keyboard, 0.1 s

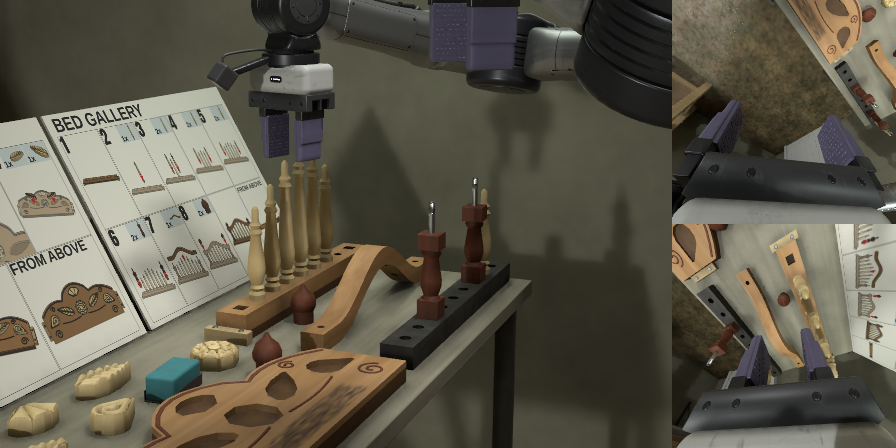R -56 193 1273, -1 100 0, -77 -1 64, 41. L 115 55 908, 0 100 0, -19 0 98, 94. Base. Camera 419, 0 22 98, 100 1 0

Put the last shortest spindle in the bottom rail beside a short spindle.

R> d20 r2 w13 x3
